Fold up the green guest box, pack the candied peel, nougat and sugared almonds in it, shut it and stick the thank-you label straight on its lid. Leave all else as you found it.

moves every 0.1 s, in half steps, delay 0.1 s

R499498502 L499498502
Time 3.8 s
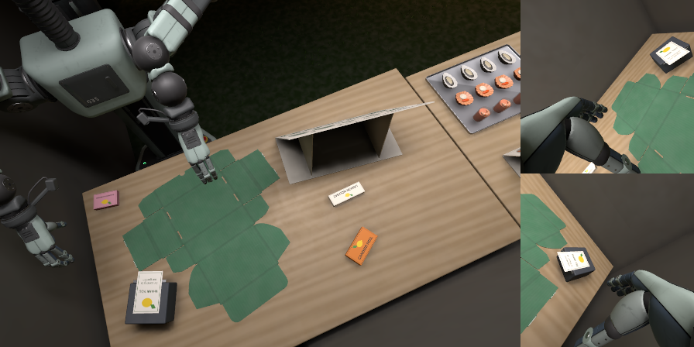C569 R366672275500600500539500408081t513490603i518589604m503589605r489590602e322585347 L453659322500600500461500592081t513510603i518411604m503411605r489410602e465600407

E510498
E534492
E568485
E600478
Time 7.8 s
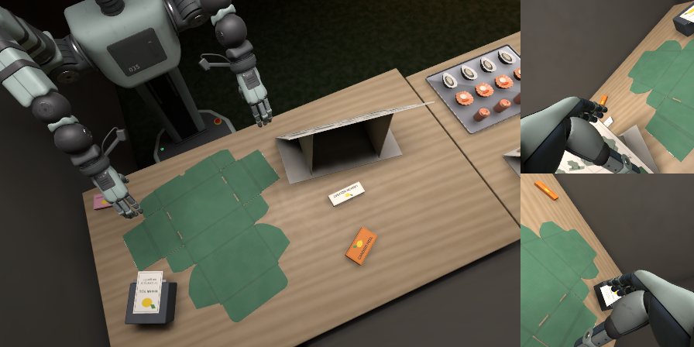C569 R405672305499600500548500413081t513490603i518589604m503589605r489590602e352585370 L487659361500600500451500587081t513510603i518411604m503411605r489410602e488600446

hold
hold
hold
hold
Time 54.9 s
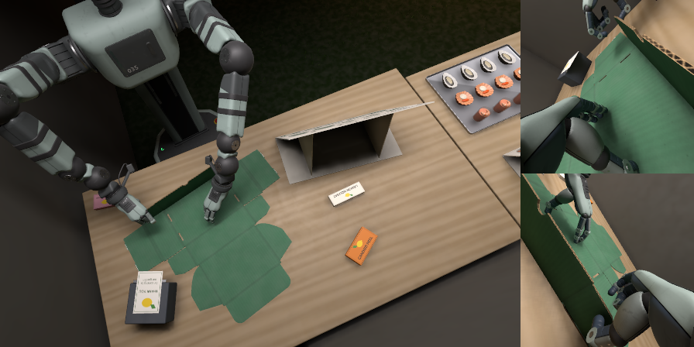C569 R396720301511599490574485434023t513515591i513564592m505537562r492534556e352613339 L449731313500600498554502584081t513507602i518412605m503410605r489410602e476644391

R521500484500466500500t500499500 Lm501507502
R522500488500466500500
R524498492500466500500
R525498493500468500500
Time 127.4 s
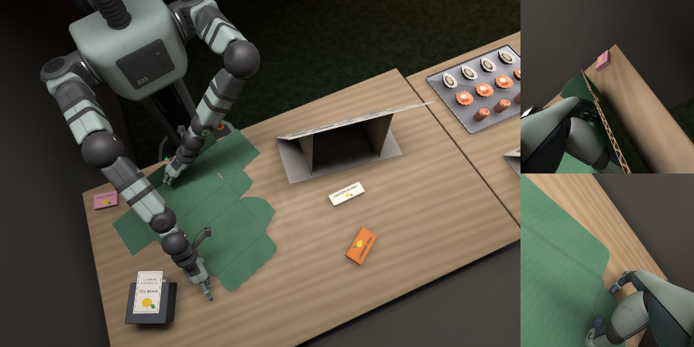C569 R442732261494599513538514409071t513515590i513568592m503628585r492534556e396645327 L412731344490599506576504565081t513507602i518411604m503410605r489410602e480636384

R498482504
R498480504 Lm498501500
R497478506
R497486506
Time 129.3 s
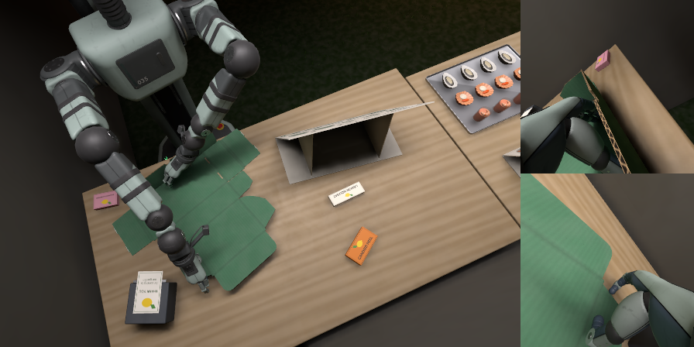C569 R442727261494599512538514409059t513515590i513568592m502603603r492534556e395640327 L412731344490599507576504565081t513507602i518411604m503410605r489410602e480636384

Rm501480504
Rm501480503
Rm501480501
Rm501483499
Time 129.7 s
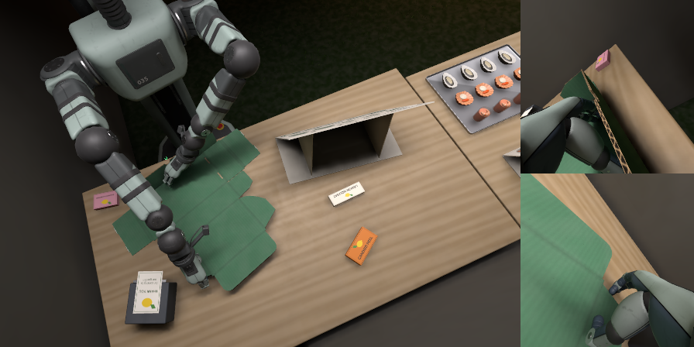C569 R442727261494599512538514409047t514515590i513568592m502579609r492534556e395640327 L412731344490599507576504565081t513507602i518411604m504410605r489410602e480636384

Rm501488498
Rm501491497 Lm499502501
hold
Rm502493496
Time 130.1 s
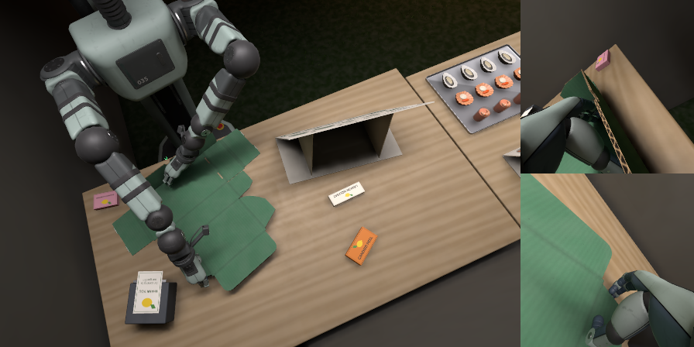C569 R442727261494599512538514409040t514515590i513568592m502566607r492534556e395640327 L412731344490599507576504565081t513507602i518411604m504410605r489410602e480636384

Rm502491496
Rm503490496
Rm502489496
Rm502489497
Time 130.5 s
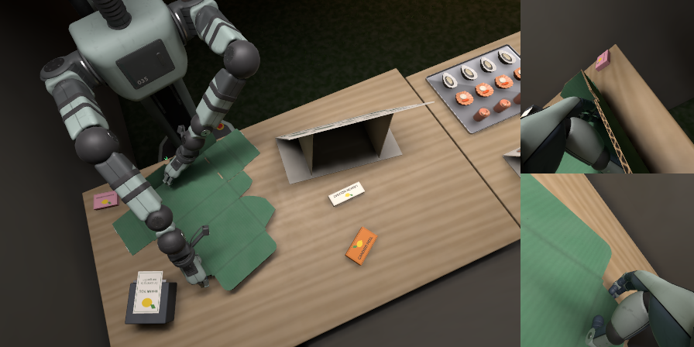C569 R442727261494599512538514409038t514514590i514567591m504562604r492534556e395640327 L412731344490599507576504565081t514507602i518411604m504410605r489410602e480636384

Rm501490498
R498500507m501491500 Lm498502502
Rm501493501
Rm500495501
Rm500498500
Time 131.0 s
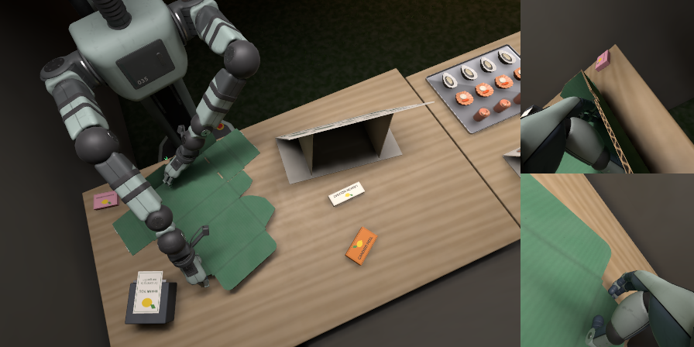C569 R442727261494599512538513409036t514514590i514566591m504560605r492534556e395640327 L412731344490599507576504565081t514507602i518411604m504410605r489410602e480636384

Rm499500498
Rm499502497
Rm499504497
Rm500503497
Rm502502498
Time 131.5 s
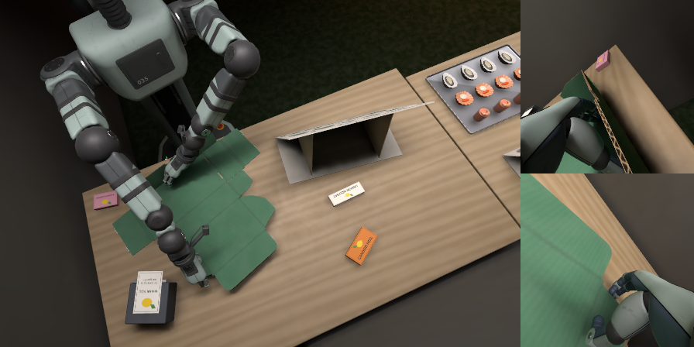C569 R442727261494599512538514409038t514514590i514567591m502563605r492534556e395640327 L412731344489599506576504565081t514507602i518411604m503410606r489410602e480636384

Rm503499499 Lt499500500m498502500
Rm504495501
Rm503492503
Rm503491502 Lm499502501
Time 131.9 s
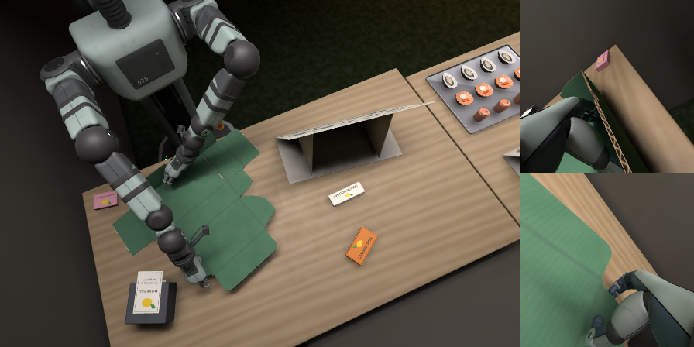C569 R442727261494599512538514409039t514514590i514567592m504565604r492534556e395640327 L412731344489599507576504565081t513507602i518411604m503410605r489410602e480636384

Ri499508499m502491502
Ri497515500m500490500
Ri501507503m499491498
Ri502494504m498497497
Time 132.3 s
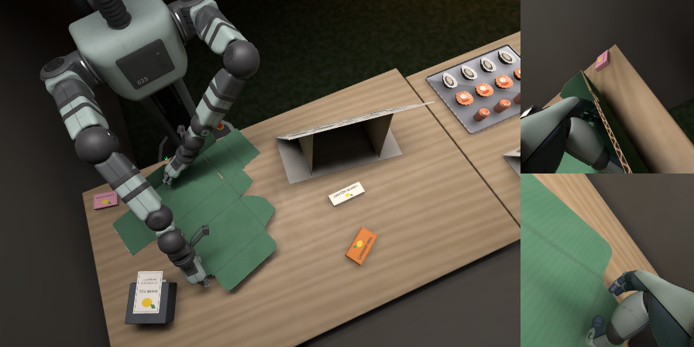C569 R442727261494599513538514409038t514514590i515569592m505561608r492534556e395640327 L412731344490599507576504565081t513507602i518411604m503410605r489410602e480636384

Ri503493505m497505497
Ri501494504m497509497
Ri500499503m497508497
Ri499497503m500506499
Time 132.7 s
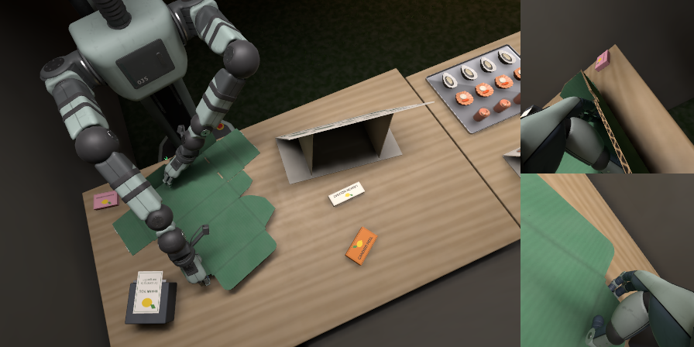C569 R442727261494599513538514409039t514514590i516571597m502562605r492534556e395640327 L412731344490599507576504565081t513507602i518411604m503410605r489410602e480636384

Ri499496503m502500501 Lt499499500
Ri499496503m502497502
Ri500500503m502496502 Lm499502502
Ri500506502m501497501
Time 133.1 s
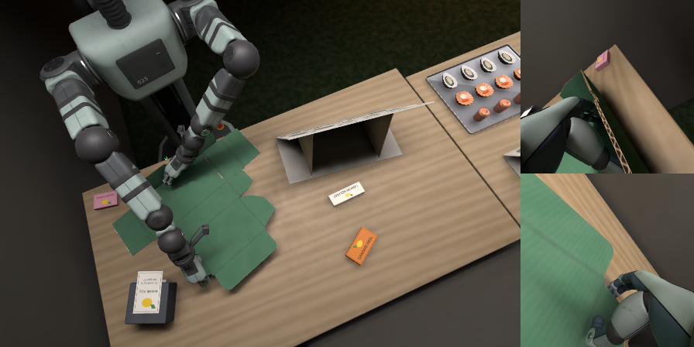C569 R442727261494599513538514409040t514514590i515568601m503565604r492534556e395640327 L412731344490599507576504565081t513507602i518411604m503410605r489410602e480636384

Ri501513500 Lm499502502
Ri500514499m500497500
Ri500511499m500496499
Ri500506500m500495499
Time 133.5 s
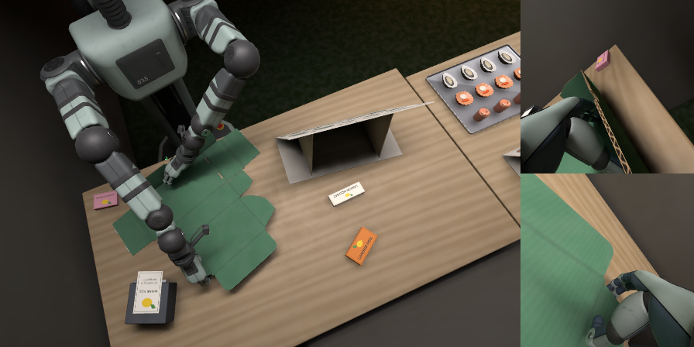C569 R442727261494599513538514409043t514514590i516577603m503564606r492534556e395640327 L412731344489599506576504565081t513507602i518411604m503410605r489410602e480636384

Rm500495499
hold
Ri500499500m500499499
Rm500502500
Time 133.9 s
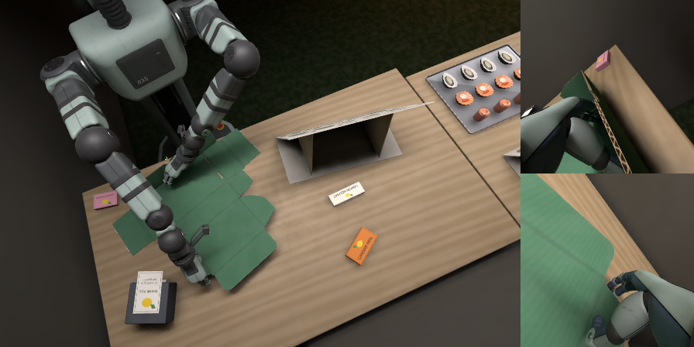C569 R442727261494599513538514409045t514514590i516585603m503560605r492534556e395640327 L412731344489599506576504565081t513507602i518411604m503410606r489410602e480636384

Rm500504500
Rm500506501 Lm499502501
Rm500506501
hold
Rm500500501
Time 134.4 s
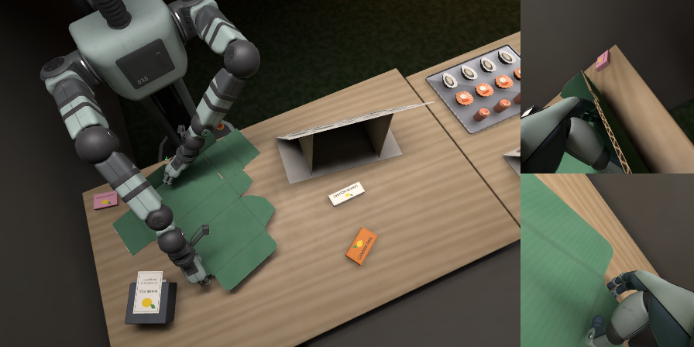C569 R442727261494599513538514409048t514514590i516584602m503566606r492534556e395640327 L412731344489599506576504565081t513507602i518411604m503410606r489410602e480636384

Rm501495500
Rm501490499
Rm500487497 Lm499502500
Rm500487496
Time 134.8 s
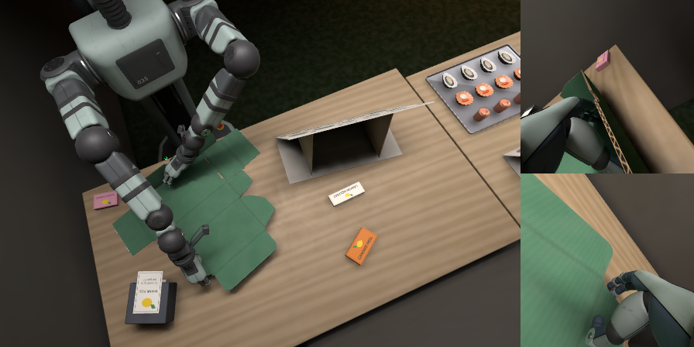C569 R442727261494599513538514409047t513515590i516584602m504564606r492534556e395640327 L412731344489599506576504565081t513507602i518411604m503410605r489410602e480636384

Rm499492496
Rm499499498
Rm499506500
Rm499513502
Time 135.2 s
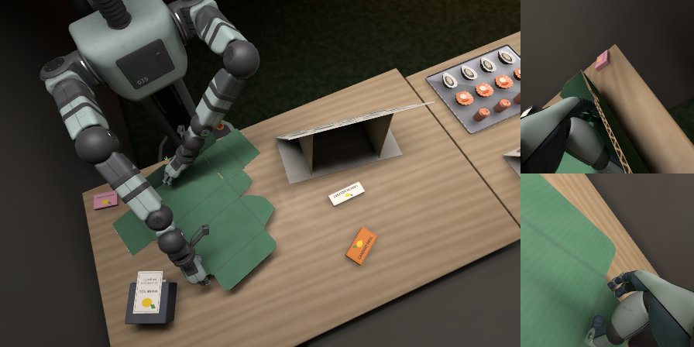C569 R442727261494599513538514409043t513515590i516584602m503555603r492534556e395640327 L412731344490599507576503565081t513507602i518411604m503410604r489410602e480636384

Rm500518503
Rm501516503 Lm500502502
R499494501m502509503
R497486503m503496502
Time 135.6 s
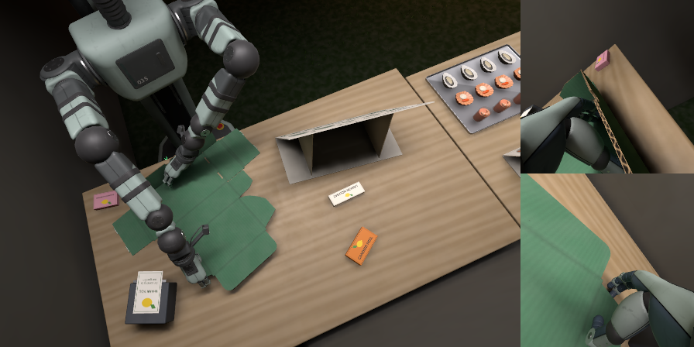C569 R442727261494599513538514409052t513515590i516584602m503574606r492534556e395640327 L412731344490599507576503565081t513507602i518411604m503410605r489410602e480636384

R494474505i500500501m501488500
R493464507i501498502m499488498
R490458510i501497502
R488458511500498500500i501498502
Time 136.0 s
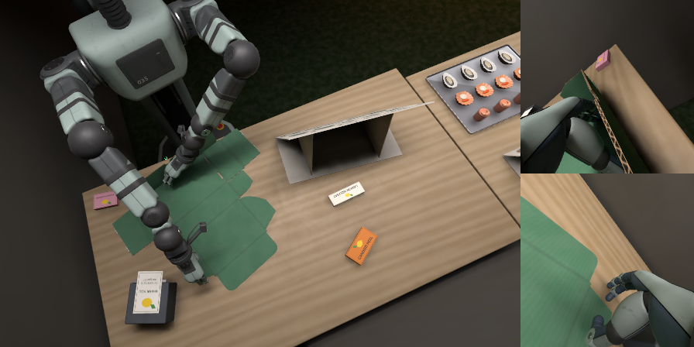C569 R441721262494599513538514409047t513515590i516584604m504564606r492534556e394635328 L412731344490599506576504565081t513507602i518411604m504410605r489410602e480636384

R488458514500496500500i501500501 Lm499503501
R487460515500496500500m500499500
R487462518500496500500
R485462519499496499500
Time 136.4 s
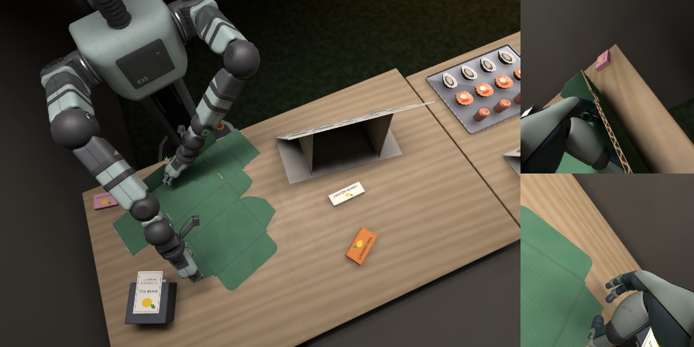C569 R438712265494599512540513410046t513515590i517583605m503563605r492534556e392626330 L412731344490599507576504565081t513507602i518411604m504410605r489410602e480636384

R484462521499496499500
R479462522499496499500 Lm498503502
R478464523497494500500
R478466523496492498500
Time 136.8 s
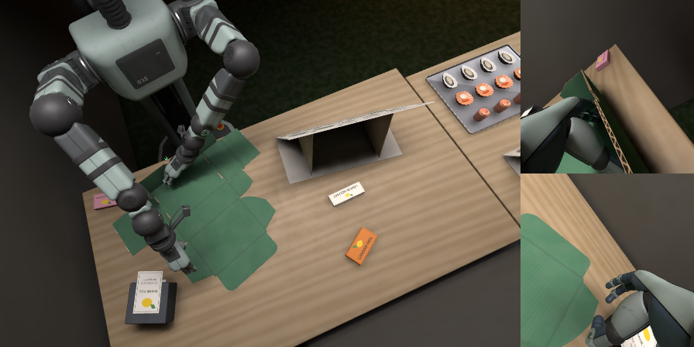C569 R435704270495599510543512411046t513515590i517583605m503562606r492534556e388616332 L412731344490599507576504565081t513507602i518411604m503410605r489410602e480636384

R476468525494490497500
R475470526494490497500
R476472525494490497500 Lm499503501
R479478519497492497500
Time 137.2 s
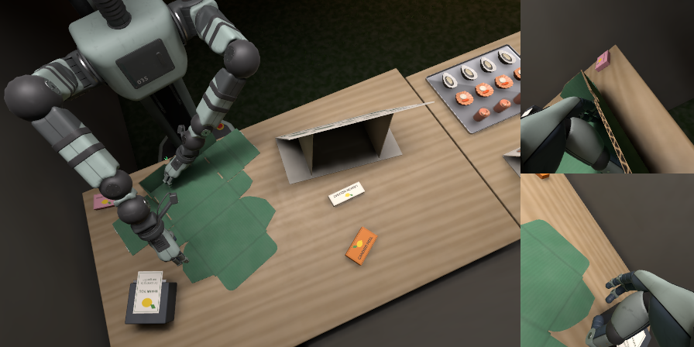C569 R431699274496600506549508413046t513515590i517583605m503562606r492534556e382606336 L412731344489599506576504565081t513507602i518411604m503410606r489410602e480636384

R485486514499496499500
R493494507
hold
hold
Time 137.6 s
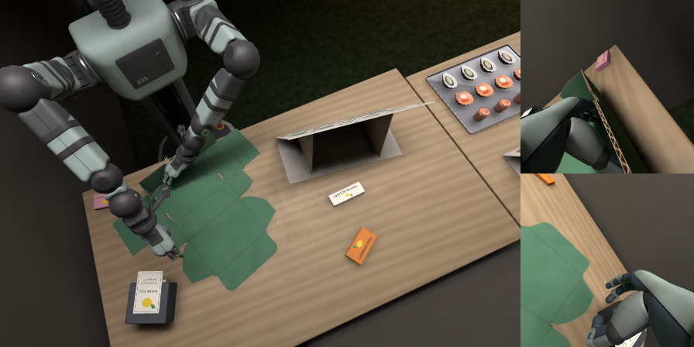C569 R428695277497600504552505415046t513515590i517583605m503562606r492534556e378602338 L412731344489599506576504565081t513507602i518411604m503410605r489410602e480636384

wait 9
Lt500500501
hold
hold
Lm500502501
Ri497498499m500491494
R504504496i495494495m501474468 L506506500
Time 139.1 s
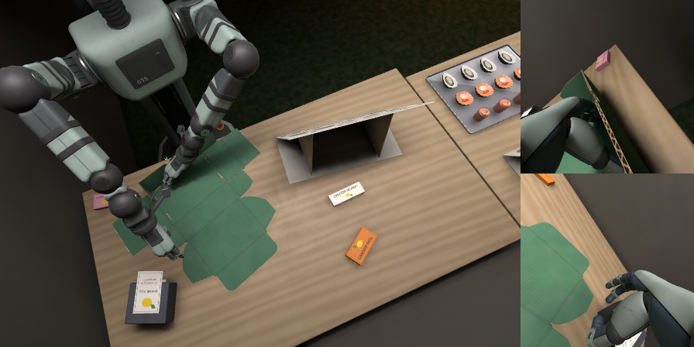C569 R428695277497600505552506415046t513515590i517583605m503562606r492534556e378602338 L412731344490599507576504565081t513507603i518411604m503411605r489410602e480636384

R510512488500502500500i496491490m502476458 L507496499
R516522482500504500500i498490487 L513490493502496496500t500501500
R521530478500506500500i500490491 L519484491499490496500t500503500m499502500
R522532477499506499500t500501500i500496499 L522484491496484496500m500499499
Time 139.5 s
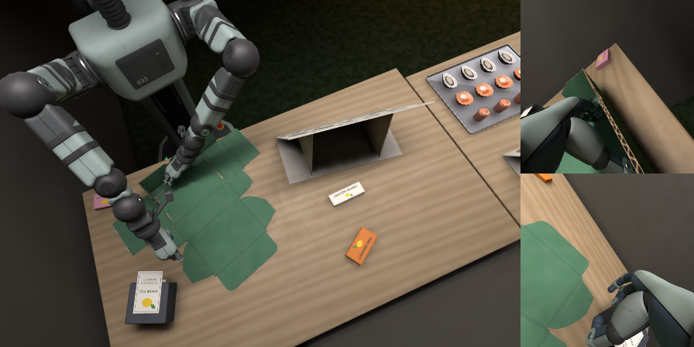C569 R430698274497600505551506414028t513515590i513573596m505536567r492534556e381605337 L414730343491599507575502566081t513507603i518411604m503412606r489410602e480635384

R522530477499506499500t501509498i501492501m500500498r500500499 L526490490495478494500t500503500m500498499
R522532477500506500500t499500500i500500499m500500499r500501500 L527496488495476494500
R524534475500508500500t500498500i500500497r500500501 L529496487495476494500
R522536477500506500500i500501498r500500501 L527496485495478494500
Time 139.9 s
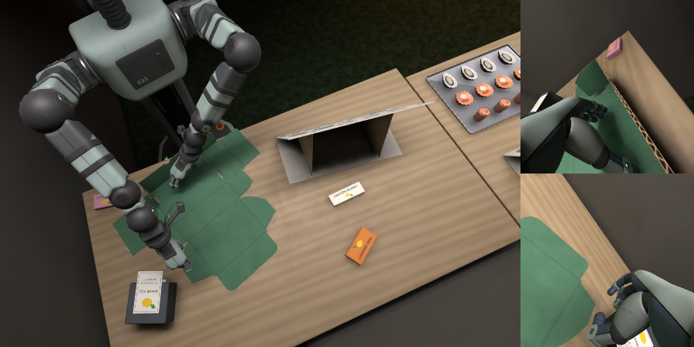C569 R434704269498600505548506412020t514518590i513565594m505536562r492534555e386614333 L418728341494600504567501574081t513510603i518411604m503411605r489410602e481632386

R519538480500506500500t500501500i501492498r500500499 L527498485495478494500
R518540481500506500500t501512497i503483494m500500498r500500497 L526500487495478494500
R521540481500506500500t500499500i500499500m500500501r500500499 L527500488495478494500
R521540481500504500500m500500501r500500501 L530504488497484497500
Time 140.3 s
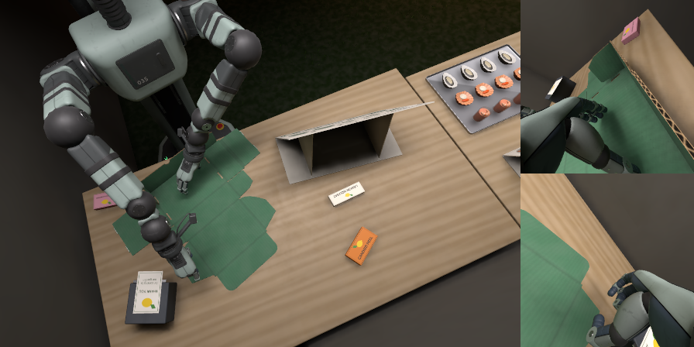C569 R439713263497600506543506410017t513518590i514559590m505536562r492534555e391624330 L425728337498600499552502586081t513511603i518411604m503411605r489410602e482630386

R519538482500504500500 L532508487
R515532486500504500500t500497501r500500501 L524512491
R512526489500504500500 L513514496
R506514495 L506510500
